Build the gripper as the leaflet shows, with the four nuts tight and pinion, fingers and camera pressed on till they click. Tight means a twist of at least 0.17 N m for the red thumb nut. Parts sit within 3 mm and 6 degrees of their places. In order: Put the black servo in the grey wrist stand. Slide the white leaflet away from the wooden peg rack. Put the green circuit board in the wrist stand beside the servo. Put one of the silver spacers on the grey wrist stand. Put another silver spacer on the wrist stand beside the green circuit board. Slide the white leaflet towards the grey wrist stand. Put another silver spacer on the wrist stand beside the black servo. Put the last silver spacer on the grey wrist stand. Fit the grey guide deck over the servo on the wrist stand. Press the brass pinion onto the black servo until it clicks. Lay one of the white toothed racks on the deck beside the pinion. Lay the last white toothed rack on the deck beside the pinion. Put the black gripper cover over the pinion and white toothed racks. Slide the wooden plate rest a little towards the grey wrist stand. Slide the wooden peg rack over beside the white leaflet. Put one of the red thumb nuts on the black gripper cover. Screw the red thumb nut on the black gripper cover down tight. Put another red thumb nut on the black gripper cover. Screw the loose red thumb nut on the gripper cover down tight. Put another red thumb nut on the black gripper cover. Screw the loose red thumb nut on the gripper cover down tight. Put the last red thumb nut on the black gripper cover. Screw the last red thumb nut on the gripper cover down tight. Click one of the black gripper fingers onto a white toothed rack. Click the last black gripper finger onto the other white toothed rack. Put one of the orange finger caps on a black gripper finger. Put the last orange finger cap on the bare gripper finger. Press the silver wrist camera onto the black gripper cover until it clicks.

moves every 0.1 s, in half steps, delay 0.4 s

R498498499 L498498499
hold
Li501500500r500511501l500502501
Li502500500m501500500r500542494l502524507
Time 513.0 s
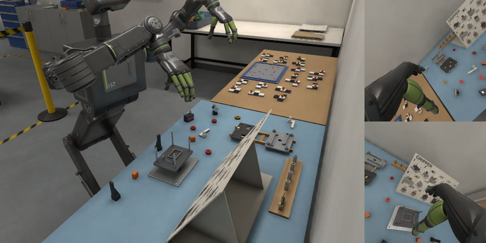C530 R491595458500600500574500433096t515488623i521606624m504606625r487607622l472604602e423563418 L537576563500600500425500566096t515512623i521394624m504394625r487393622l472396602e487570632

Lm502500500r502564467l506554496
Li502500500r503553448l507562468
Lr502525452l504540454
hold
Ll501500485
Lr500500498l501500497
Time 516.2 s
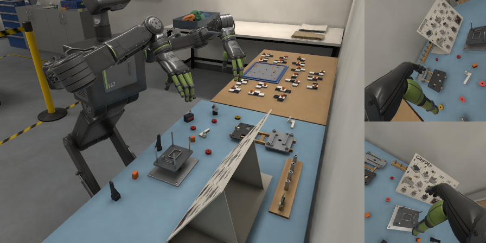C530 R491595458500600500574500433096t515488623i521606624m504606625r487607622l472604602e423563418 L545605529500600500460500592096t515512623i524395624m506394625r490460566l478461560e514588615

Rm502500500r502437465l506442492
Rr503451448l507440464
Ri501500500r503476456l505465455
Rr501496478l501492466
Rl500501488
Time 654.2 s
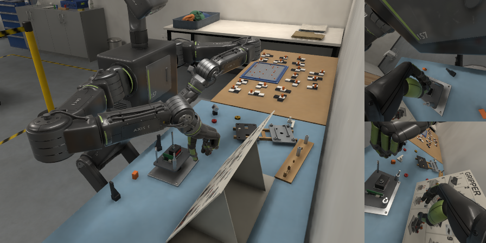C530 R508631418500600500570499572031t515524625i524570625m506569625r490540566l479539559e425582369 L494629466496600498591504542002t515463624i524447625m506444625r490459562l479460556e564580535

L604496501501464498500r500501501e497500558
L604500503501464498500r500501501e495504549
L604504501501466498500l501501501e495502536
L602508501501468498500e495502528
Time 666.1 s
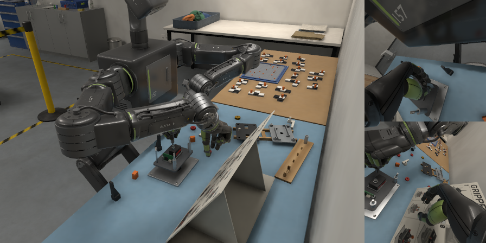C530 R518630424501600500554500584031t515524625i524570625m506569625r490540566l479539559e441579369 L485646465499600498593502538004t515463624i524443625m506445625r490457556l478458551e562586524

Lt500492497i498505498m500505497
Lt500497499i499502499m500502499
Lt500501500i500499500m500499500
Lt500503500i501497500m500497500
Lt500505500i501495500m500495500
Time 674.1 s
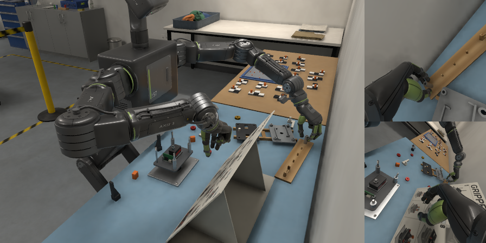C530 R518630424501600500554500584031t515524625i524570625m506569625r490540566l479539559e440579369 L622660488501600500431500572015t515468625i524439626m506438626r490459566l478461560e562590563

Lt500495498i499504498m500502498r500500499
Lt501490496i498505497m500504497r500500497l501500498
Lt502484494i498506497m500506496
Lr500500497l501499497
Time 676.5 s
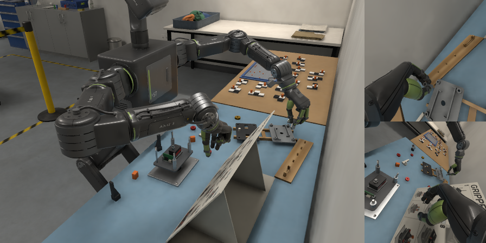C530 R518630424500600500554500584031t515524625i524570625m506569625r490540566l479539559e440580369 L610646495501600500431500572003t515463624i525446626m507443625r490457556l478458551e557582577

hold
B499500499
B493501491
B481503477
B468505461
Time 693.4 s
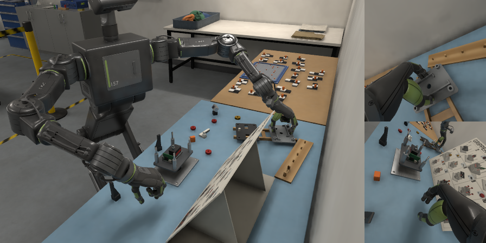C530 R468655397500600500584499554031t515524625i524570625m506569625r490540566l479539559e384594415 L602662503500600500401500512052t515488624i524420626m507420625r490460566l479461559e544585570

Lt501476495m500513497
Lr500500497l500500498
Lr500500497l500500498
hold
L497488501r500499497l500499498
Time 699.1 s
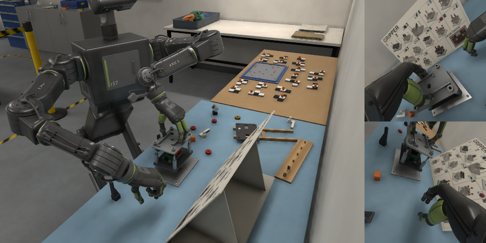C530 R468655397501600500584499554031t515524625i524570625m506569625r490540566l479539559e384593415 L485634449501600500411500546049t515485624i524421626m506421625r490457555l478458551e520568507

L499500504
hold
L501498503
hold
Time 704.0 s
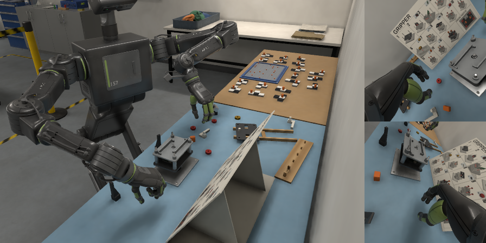C530 R468655397501600500584499554031t515524625i524570625m506569625r490540566l479539559e384593415 L515633486500600500433500574032t515476624i523428625m506428625r490460566l479461559e543572570

L564522583500524500500
L565526581501526498500
L565530581501528498500e434544571
L563534581501528498500e441538555
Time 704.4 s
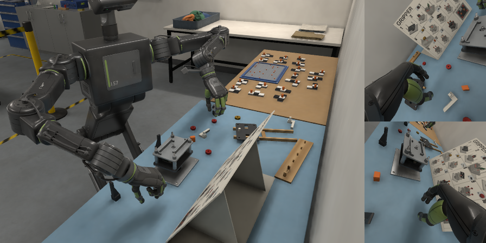C530 R468655397501600500584499554031t515524625i524570625m506569625r490540566l479539559e384593415 L530637505500600500447500585036t515479625i524427625m506427626r490460566l479461560e533585604

L559538577500528500500e454524538
L555540572502524501500e469516524
L551536564501520498500
L540530552501516498500
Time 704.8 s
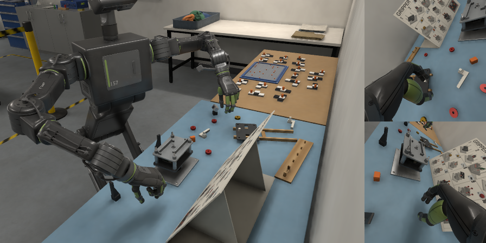C530 R468655397501600500584499554031t515524625i524570625m506569625r490540566l479539559e384593415 L544643523500600499465500594036t515479625i524427625m506427626r490460566l479461560e518595621

L530526543501510498500
L522518530501506498500
L516514522501504498500
L510508516
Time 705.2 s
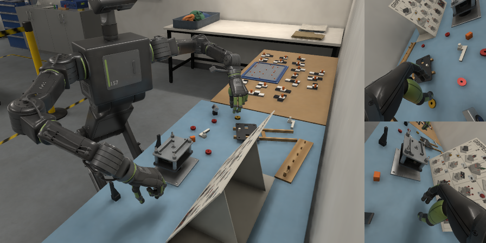C530 R468655397500600500584499554031t515524625i524570625m506569625r490540566l479539559e384593415 L556652538500600499481501598036t515479625i524427625m506427626r490460566l479461560e513598625

L505504510
L502502507
L502502507500502500500
L501500504
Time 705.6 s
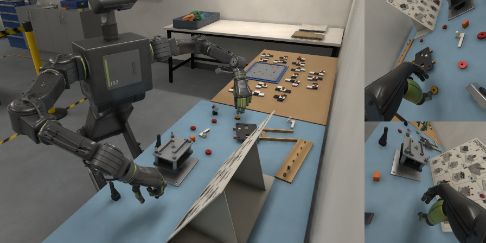C530 R468655397500600500584499554031t515524625i524570625m506569625r490540566l479539559e384593415 L561657544500600499485501599036t515479625i524427625m506427626r490460566l479461560e512598625

hold
hold
hold
hold
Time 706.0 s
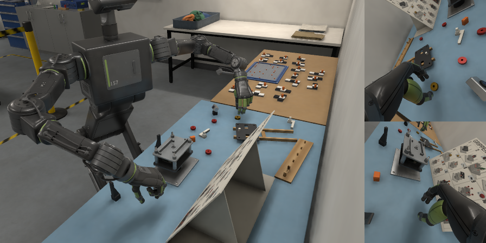C530 R468655397500600500584499554031t515524625i524570625m506569625r490540566l479539559e384593415 L562658546500600500486500599036t515479625i524427625m506427626r490460566l479461560e512598625

L494496498
hold
hold
hold
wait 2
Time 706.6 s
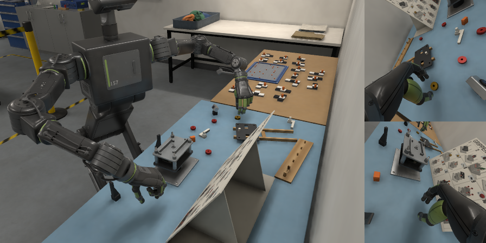C530 R468655397500600500584499554031t515524625i524570625m506569625r490540566l479539559e384593415 L562658546500600500486500599036t515479625i524427625m506427626r490460566l479461560e512598625

hold
hold
hold
R494500498
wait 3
L492504498
L489512496
L492522500
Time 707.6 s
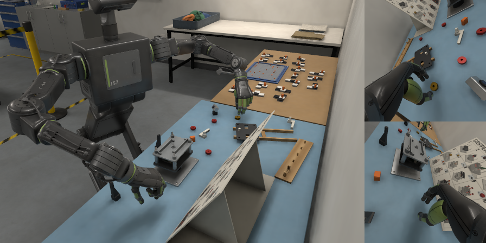C530 R468655397500600500584499554031t515524625i524570625m506569625r490540566l479539559e384594415 L562658546500600500486500599036t515479625i524427625m506427626r490460566l479461560e512598625

L496528501e503504497
L497530501
L498528499
L498518499
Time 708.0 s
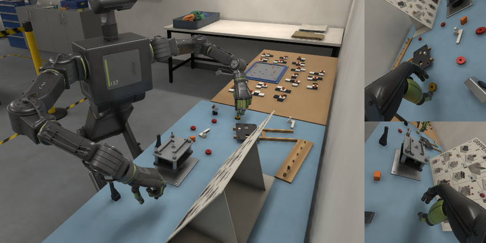C530 R468655397500600500584499554031t515524625i524570625m506569625r490540566l479539559e384594415 L561661545500600500486500599036t515479625i524427625m506427626r490460566l479461560e512598625

hold
hold
L497498501
hold
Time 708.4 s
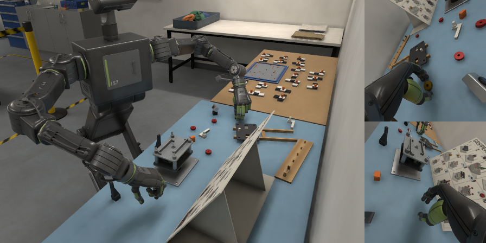C530 R468655397500600500584499554031t515524625i524570625m506569625r490540566l479539559e384594415 L561667545500600500486500599037t515479625i524427625m506427625r490460566l479461560e514598624

hold
Lt500494500i500505500m500505500
hold
Li500505500m500506500
Lt500494500i500505500m500506500
Lt500495500i500505500m500506500
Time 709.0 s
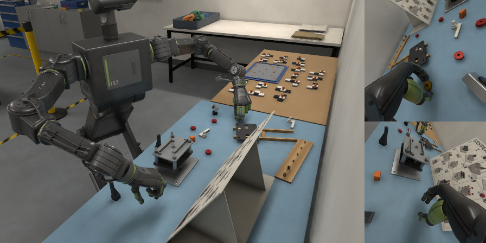C530 R468655397500600500584499554031t515524625i524570625m506569625r490540566l479539559e384594415 L561667545500600500486500599036t515479625i524428625m506428626r490460566l479461560e514598624

Lt500494500i500505500m500506500
Lt500499500i500505500m500501500
Lt500497499i500501500m500502499
Lt500492498i500502499m500503498r500500499l500500499
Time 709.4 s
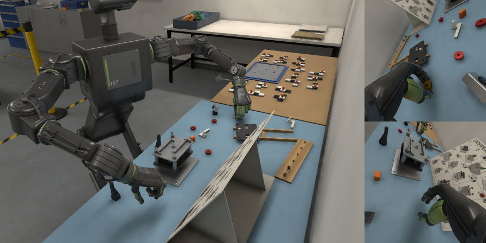C530 R468655397500600500584499554031t515524625i524570625m506569625r490540566l479539559e384594415 L561667545500600500486500599023t515473625i524435626m506435626r490460566l479461560e514598624

Lt501487497i499504499m500506498r500500497l500500497
Lt501485496i499505498m500506498
Lr500500497l501500497
Li499506498m499507497r500500497l501499498
Lr500500497l501499498
Lr500500497l500500498
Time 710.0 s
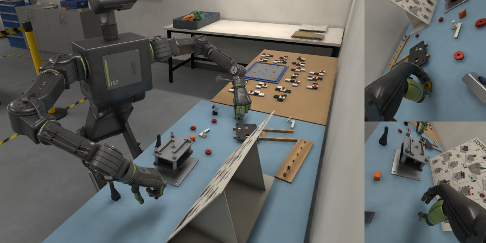C530 R468655397500600500584499554031t515524625i524570625m506569625r490540566l479539559e384594415 L561667545500600500486500599019t515471625i524437626m507437626r490460564l479461557e514598624

R497496501500502500500 L498494499r500500497l500500498
R493492510500508500500 L496480499
R485490520500516500500 L493462496r500499497l500499498
R480488529500526500500 L482444484500504500500
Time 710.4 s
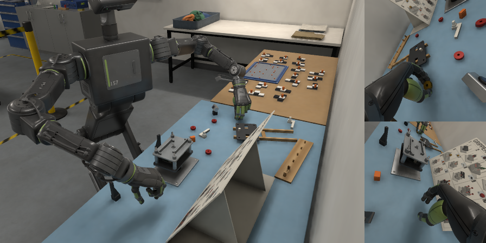C530 R468655397500600500584499554031t515524625i524570625m506569625r490540566l479539559e384594415 L561667545500600500486500599019t516471625i524437625m506437625r490460561l479460555e514598624

R477488533500536500500 L470432468502506501500
R475492538498544499500 L457432449503510499500r499499499l500499498
R474496544500546500500 L445438435500514500500
R477500539501540498500 L439448426500516500500
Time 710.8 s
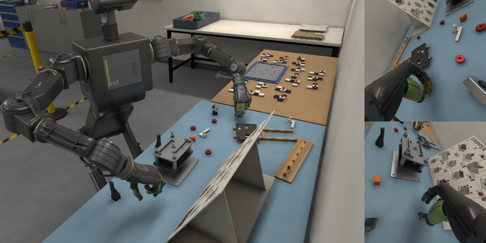C530 R465654401500600500590500543031t515524625i524570625m506569625r490540566l479539559e377591414 L559660543500600499487501599018t516471625i524437625m506437625r490459558l479459552e513598625

R482502530501534498500e473472506 L436456423500516500500t500488497r500499499
R486506523502528501500 L435464421500518500500
R488506519502520501500 L433468418500518500500
R491506516500514500500 L432472418500516500500
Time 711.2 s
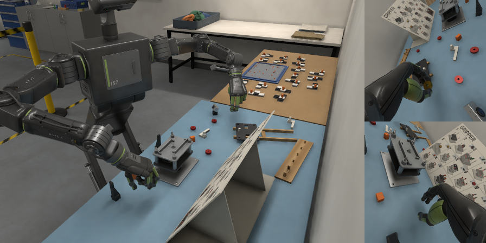C530 R460653410501600499599500513031t515524625i524570625m506569625r490540566l479539559e365586416 L549646530501600500497500600018t516471625i524437625m506437625r490458557l478458551e518594621

R492504512500510500500 L432474418497516501500
R493502508 L432476418497516501500
R494502505 L431478420500514500500e545456411
L431480420500514500500e539452403
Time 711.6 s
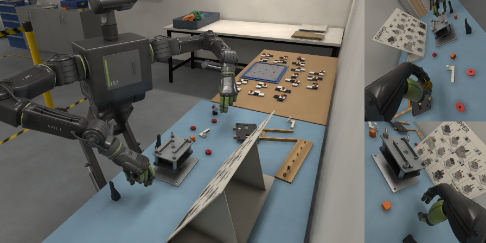C530 R458655414501600500600499496031t515524625i524570625m506569625r490540566l479539559e362582416 L535640512501600501510499600019t515471625i524437625m506437625r490458556l478458551e529588609

L432482418498516499500e532456399
L432484418498516499500e523462392
L432484418498516499500e515466387
L432486418499518502500e506472387
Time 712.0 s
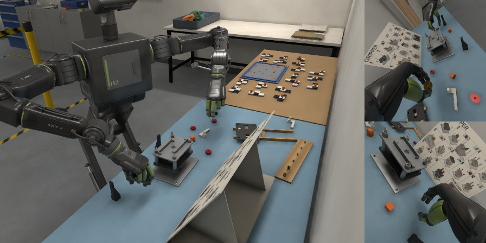C530 R458655415501600500600499494031t515524625i524570625m506569625r490540566l479539559e362583416 L520635493501600501521499598019t515471625i524437625m506437625r490458556l478458551e540579589

L429488419499518502500e497476388
L431492420498516499500e489482389
L434498423498514499500e483492394
L442502431498512499500e479496407
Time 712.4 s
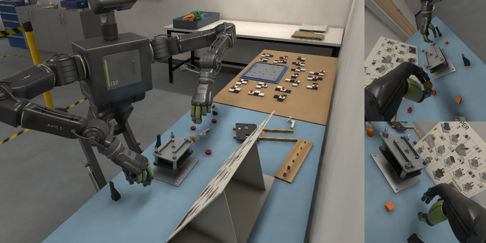C530 R457655415501600500600499494031t515524625i524570625m506569625r490540566l479539559e362582416 L506632474500600501534499594019t515471625i524437625m506437625r490458556l478458551e543571565

R499498504 L451508443498508499500e480502424
L465516458497504501500e483508442
L475518471497502501500
L487520488500502500500
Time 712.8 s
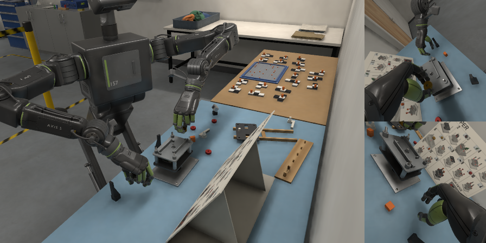C530 R457655415501600500600499494031t515524625i524570625m506569625r490540566l479539559e362582416 L492632457501600501544499590019t515471625i524437625m506437625r490458556l478458551e540568541

L495518496
L498512499
L499506502
L501502503498500499500
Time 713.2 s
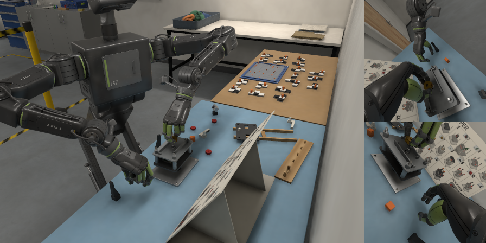C530 R457655415501600500600499494031t515524625i524570625m506569625r490540566l479539559e361582416 L486636449501600501546499589019t515471625i524437625m506437625r490458556l478458551e537570532

hold
Lt499487496i499507498m501506498r500499500
hold
hold
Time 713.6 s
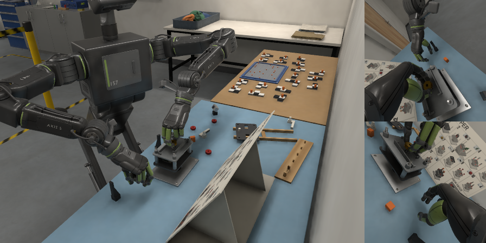C530 R457655415501600500600499494031t515524625i524570625m506569625r490540566l479539559e361582416 L486639449501600500547500588019t515471625i524437625m506437625r490458556l478458551e537571531

hold
R501498503 L501498504
R503498505 L503498505
Lt502487497
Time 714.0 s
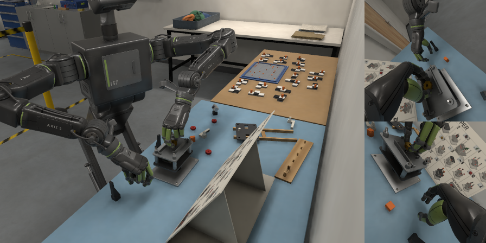C530 R457655415501600500600499494031t515524625i524570625m506569625r490540566l479539559e361582416 L486639449501600500547500588019t514471624i524437625m507437626r490457556l478458551e537571531

hold
hold
hold
hold
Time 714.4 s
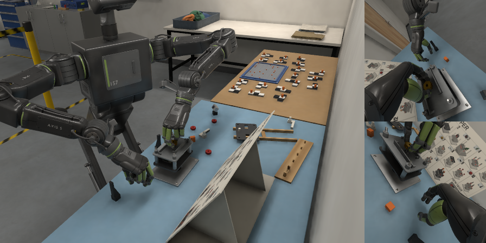C530 R458656415501600500600499494031t515524625i524570625m506569625r490540566l479539559e362582416 L486639449501600500547500589019t514471624i524437625m507437626r490457556l478458551e537571531

hold
L499500504498500499500
L499502504496500499500
L499502502
L499502502
L499504502
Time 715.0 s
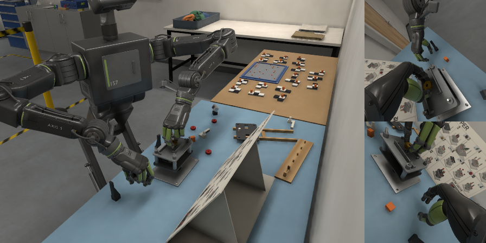C530 R458656415501600500600499494031t515524625i524570625m506569625r490540566l479539559e362582416 L486639449501600500547500589019t515471625i524437625m507437626r490457556l478458551e537571531

L499504502
Lt503487496
L499500502
hold
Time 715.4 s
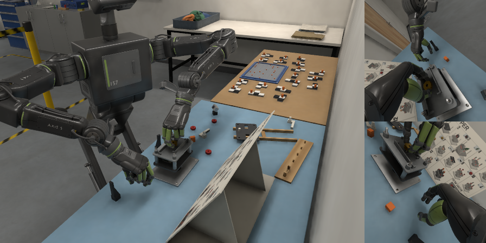C530 R458656415501600500600499494031t515524625i524570625m506569625r490540566l479539559e362582416 L486640449501600498547501589019t515471625i524437625m507437626r490457556l478458551e537572531

hold
hold
hold
hold
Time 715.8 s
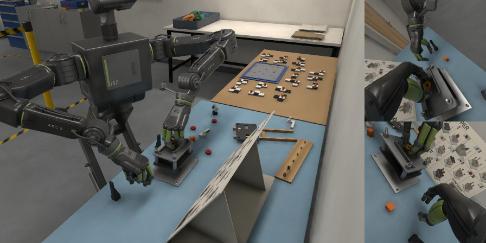C530 R458656415501600500600499494031t515524625i524570625m506569625r490540566l479539559e362582416 L486640449501600498547501589019t516471624i524437625m507437626r490457556l478458551e537572531

L499504502
L499508502
L501506504
Lt500487497m499506498
hold
L499500502
